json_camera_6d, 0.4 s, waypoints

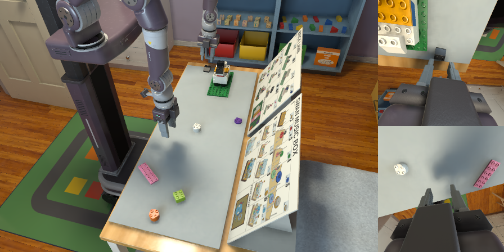R -75 11 1095, 7 71 70, -42 66 -62, 46. L 90 -335 1464, -1 71 70, -95 -23 21, 37. Base. Camera 873, -6 -71 -70
{"right": {"position": [-0.075, 0.011, 1.095], "rotation": [0.905, 0.253, -0.341, -0.420, 0.659, -0.624], "gripper": 0.046}, "left": {"position": [0.090, -0.335, 1.464], "rotation": [-0.308, 0.667, -0.678, -0.951, -0.226, 0.209], "gripper": 0.037}, "base": [0.000, 0.000, 0.000]}

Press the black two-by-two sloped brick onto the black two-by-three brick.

{"right": {"position": [-0.150, 0.140, 1.036], "rotation": [0.579, 0.542, -0.609, -0.812, 0.445, -0.376], "gripper": 0.046}, "left": {"position": [0.089, -0.322, 1.463], "rotation": [-0.339, 0.676, -0.654, -0.939, -0.202, 0.278], "gripper": 0.037}, "base": [0.000, 0.000, 0.000]}
